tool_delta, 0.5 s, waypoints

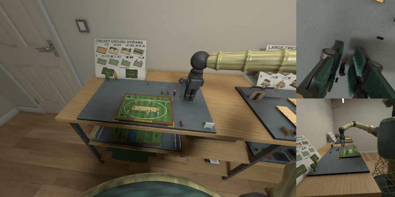R 248 456 519, 0 100 0, 13 0 99, 19. Base. Head -7 42. Camera 511, 0 67 74, 100 0 0

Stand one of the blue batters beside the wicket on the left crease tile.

R500499506500500500481 B500500500 E500500
